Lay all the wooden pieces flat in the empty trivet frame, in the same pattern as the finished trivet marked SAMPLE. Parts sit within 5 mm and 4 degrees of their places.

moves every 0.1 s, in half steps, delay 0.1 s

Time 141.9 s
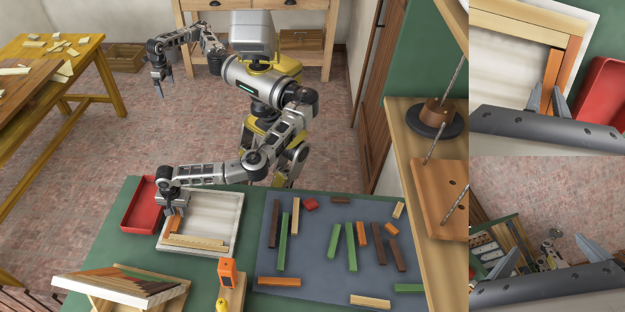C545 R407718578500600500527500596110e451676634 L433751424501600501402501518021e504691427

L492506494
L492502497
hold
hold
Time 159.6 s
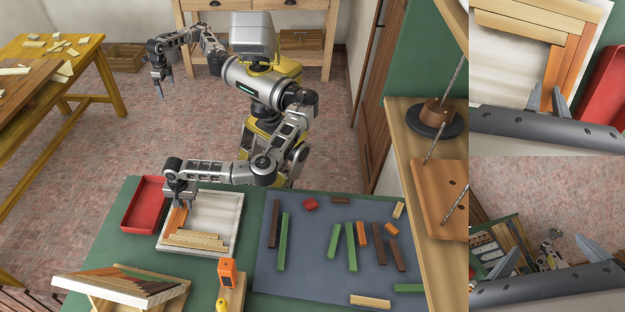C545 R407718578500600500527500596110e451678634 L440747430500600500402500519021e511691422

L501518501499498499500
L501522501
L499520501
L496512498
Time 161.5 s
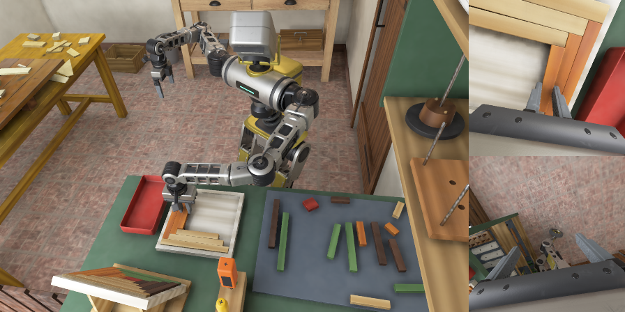C545 R407718578500600500527500596110e451678634 L438751429501600500402501518021e510693424

hold
hold
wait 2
L500496500
L500488500
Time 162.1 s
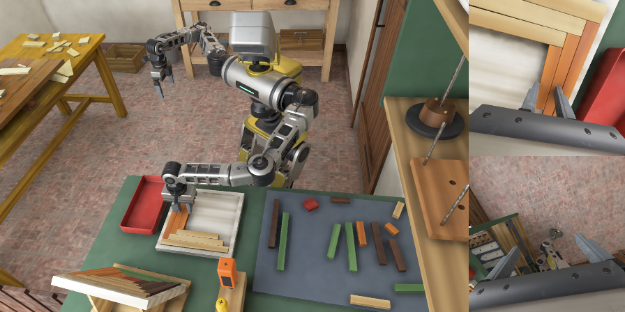C545 R407718578500600500527500596110e451678634 L438751429500600500402500517030e510693423

L500478500
L506474498500502500506
L521480487501506499500
L540488475501512499500
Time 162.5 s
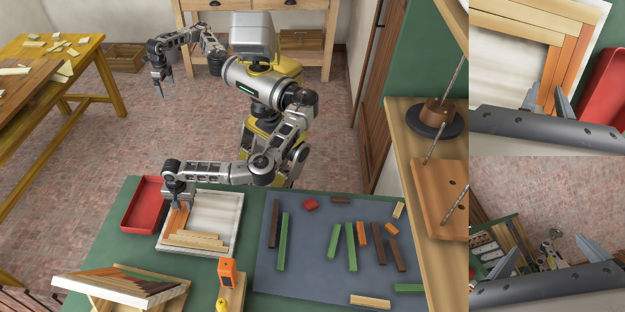C545 R407718578500600500527500596110e451678634 L439747428500600500402500519036e512690422

L559490461500520500500
L572490452500526500500
L578492449500528500500
L582494451500528500500
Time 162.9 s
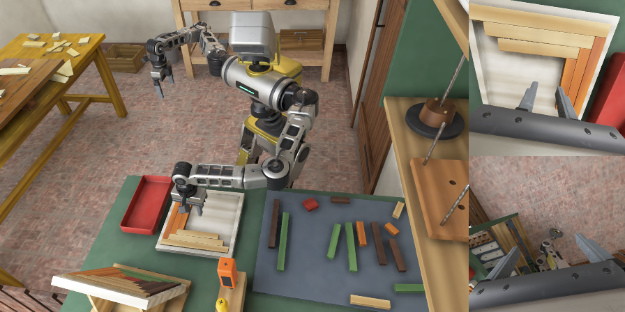C545 R407718578500600500527500596110e451678634 L453744419500600500406500534036e527689414

L584498450500526500500
L587502447500526500500
L587504444500528497500e583488488
L584504444500528497500
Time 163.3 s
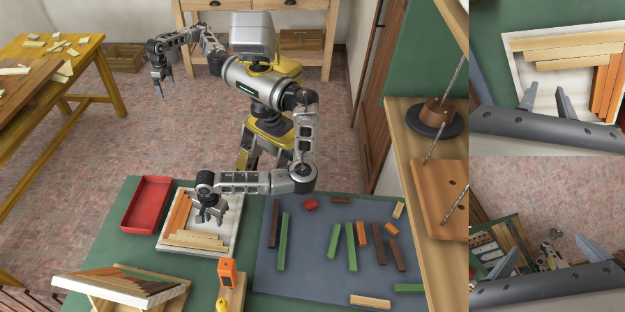C545 R407718578500600500527500596110e451678634 L472744408500600500415500553036e546688410

L584502447500526500500
L584504450500526500500
L584502453500528500500
L582502454500528500500
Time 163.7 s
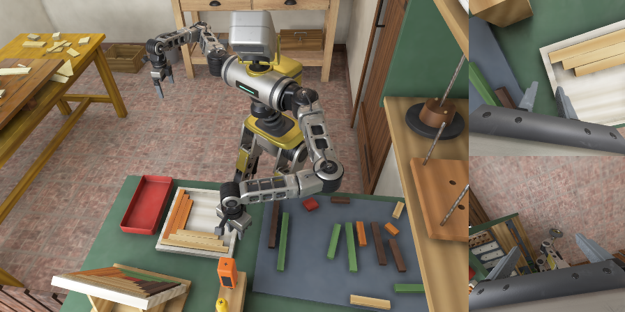C545 R407718578500600500527500596110e451677634 L490745396500600500428500570036e563686410

L581500452500528500500
L582498448501528499500
L582496448501526499500
L582496448500526500500
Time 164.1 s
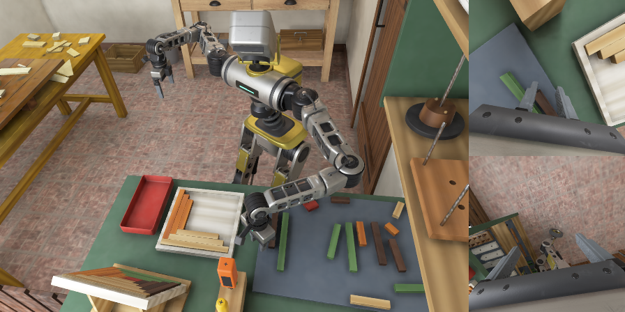C545 R407718578500600500527500596110e451677634 L509745385500600500445500584036e577685414

L582498448499528499500
L584500450499528499500
L584502453500528500500
L584504453500528500500
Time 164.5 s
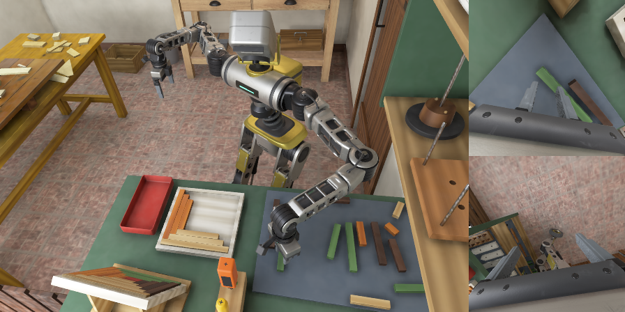C545 R407718578500600500527500596110e451677634 L528744374500600500464500593036e586683418

L585504451500528500500
L587504450500528500500
L587502450500526500500
L587502450499526499500
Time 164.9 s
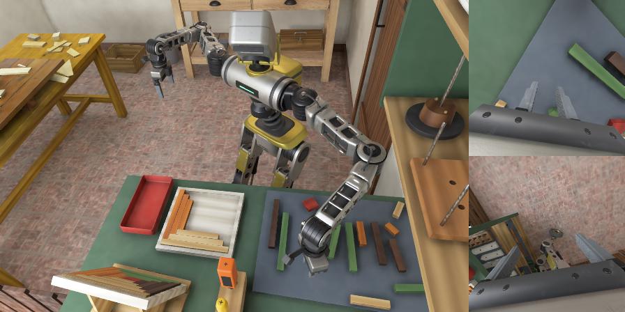C545 R407718578500600500527500596110e451677634 L547745363500600501484499599036e590682420

L588504451499528499500
L585504451500528500500
L584504450500528500500e482498489
L581506450499528499500
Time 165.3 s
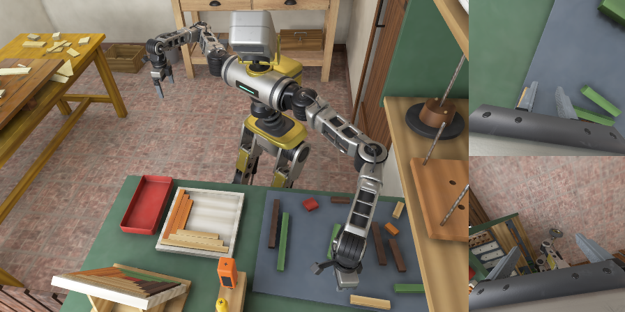C545 R407718578500600500527500596110e451678634 L566746352500600501505499600036e588683419

L563510457497522500500
L543518470499514499500
L518526484499508499500
L502530496
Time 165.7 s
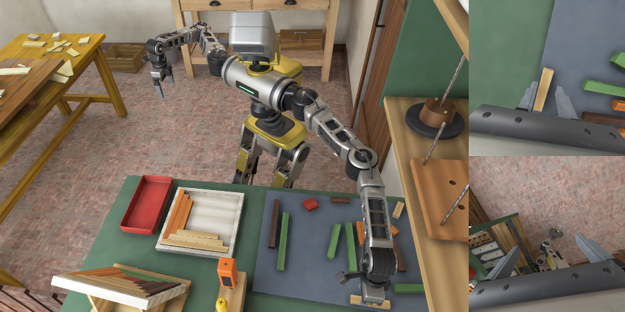C545 R407718578500600500527500596110e451678634 L579749344500600500519500598036e580685415

L497526500
L499518501
hold
L500502500
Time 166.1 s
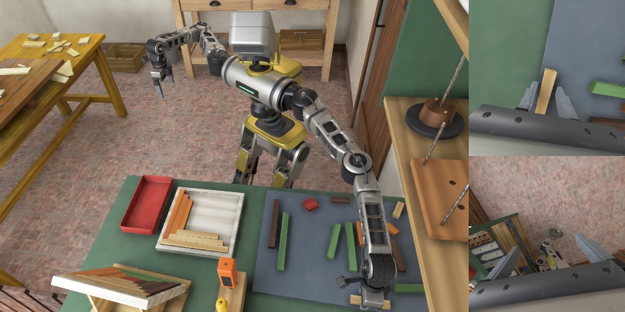C545 R407718578500600500527500596110e451678634 L578754344500600500520500598036e580687415

hold
hold
L499500501500500500476
hold
hold
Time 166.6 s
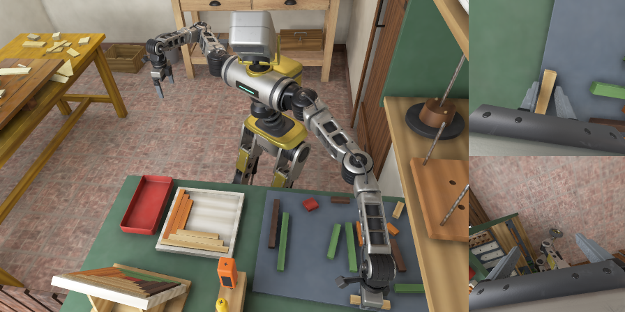C545 R407718578500600500527500596110e451678634 L578754344500600500520500598021e580687415

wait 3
L501494499
L500486500
L500476500
L496466501
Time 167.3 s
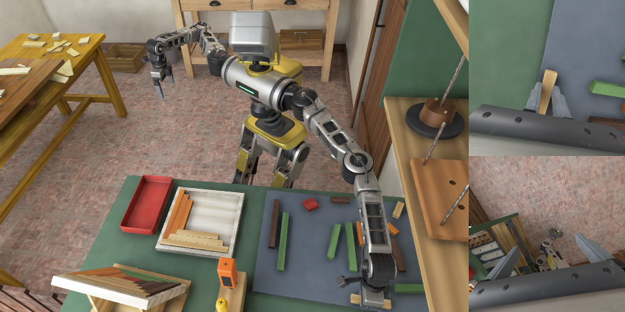C545 R407718578500600500527500596110e451678634 L578752344500600500519500598021e581685415

L477466510
L458472519
L437478532
L422482542
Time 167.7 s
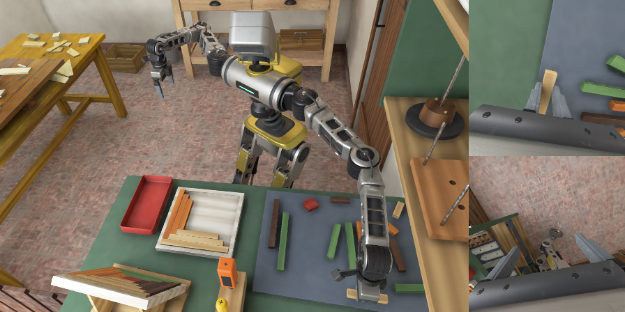C545 R407718578500600500527500596110e451678634 L572745347501600499519500598021e587682418

L417488545
L414496544
L417500545
L421500546
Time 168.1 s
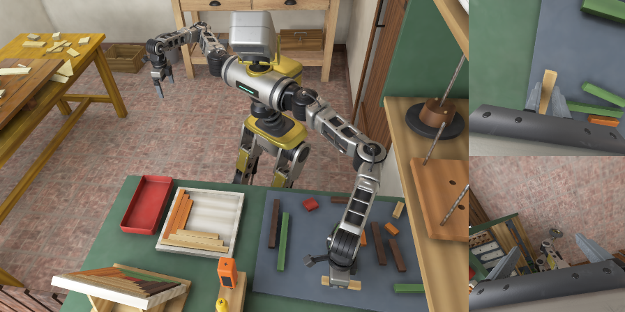C545 R407718578500600500527500596110e451678634 L553743357501600499520501598021e589682419

L422500545
L420502542
L417504542501498501500
L415502543
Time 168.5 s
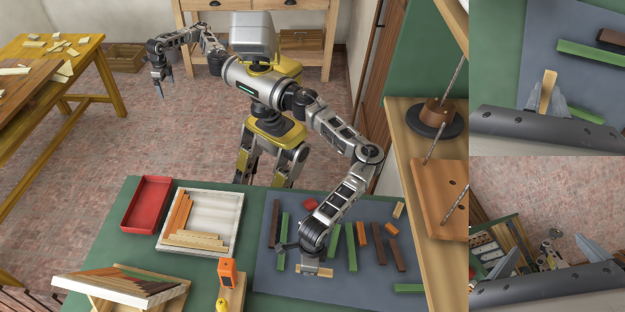C545 R407718578500600500527500596110e451678634 L535743366500600499519500598021e585683417

L415498546
L415498546e457500482
L415498543e450498480
L414500542
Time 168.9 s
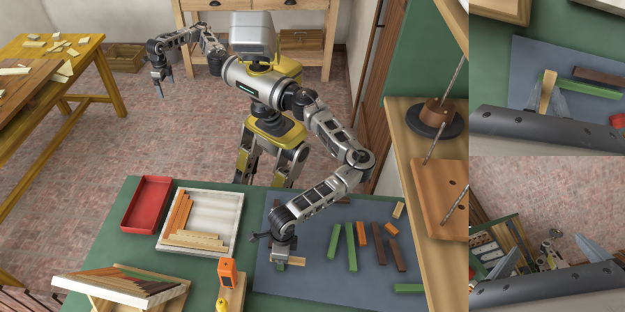C545 R407718578500600500527500596110e451677634 L516743376500600500519500598021e576683413

L414502542
L415504540
L417502542
L418498543
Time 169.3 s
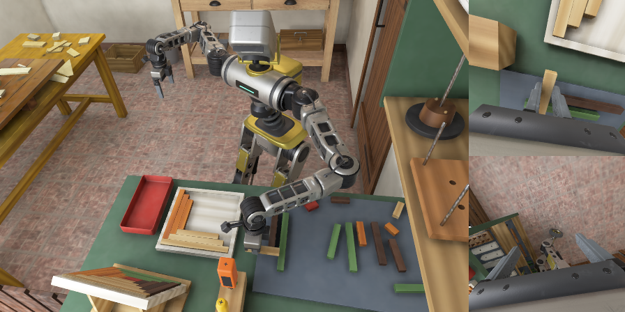C545 R407718578500600500527500596110e451677634 L497744386500600500519500598021e563685410

L422494545
L424494544
L420498539
L416502535500498500500
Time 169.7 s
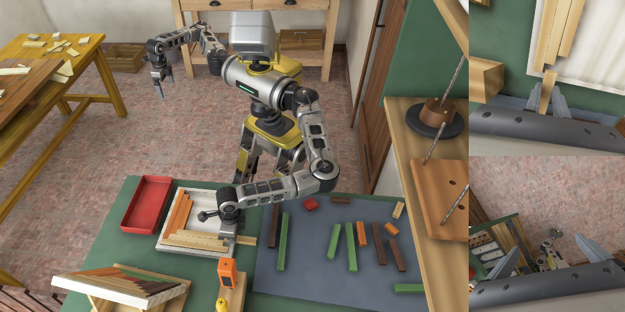C545 R407718578500600500527500596110e451677634 L480743396500600500519500598021e548686410

L416504537
L418504543
L416504547
L418504546
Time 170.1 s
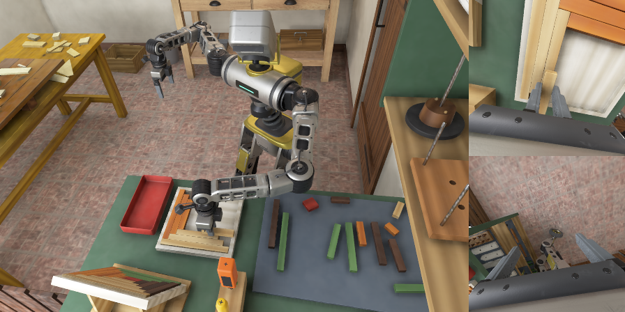C545 R407718578500600500527500596110e451677634 L461744405500600500518500598021e530688413

L434508537
L456512526
L480514510
L496514501
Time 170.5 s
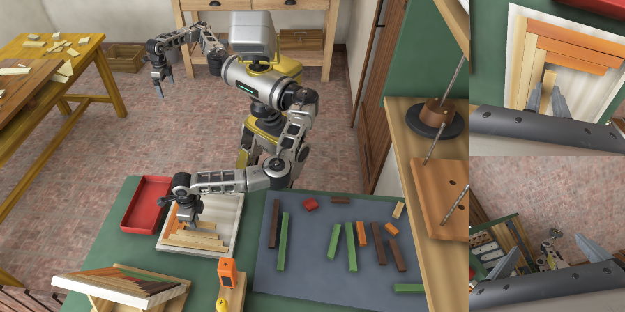C545 R407718578500600500527500596110e451677634 L448746412500600500518500598021e520689417

L500510500
hold
hold
L500506497501502499500
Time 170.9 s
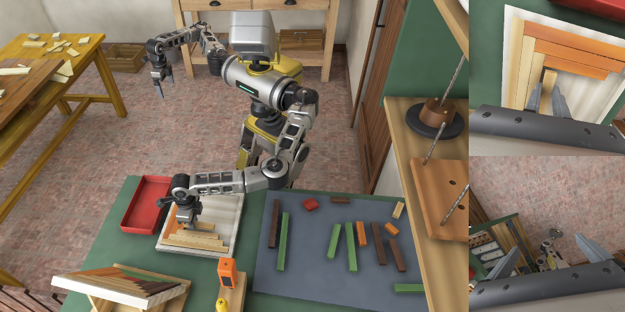C545 R407718578500600500527500596110e451677634 L448747412500600500518500598021e520689417

L502514493
L500518494
L500516497
L497512500
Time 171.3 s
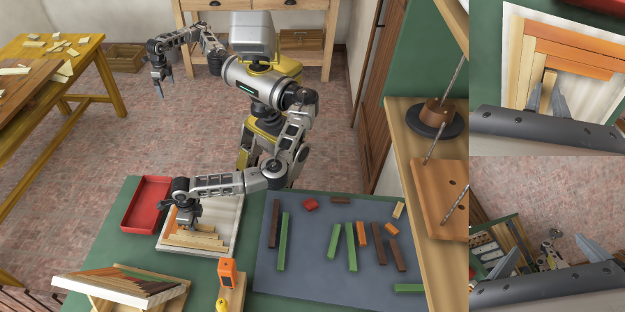C545 R407718578500600500527500596110e451677634 L448750411501600501519499598021e519691418

L495506497
L493502495
L493502495
hold
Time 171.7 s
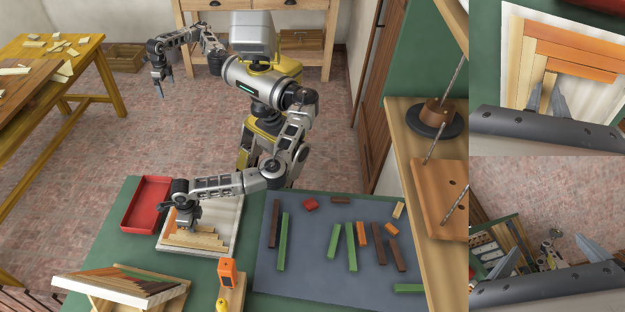C545 R407718579500600500527500596110e451677634 L447751410501600501518499598021e518691418

hold
L496502496499500501515
L496502496499500501509
L497504497
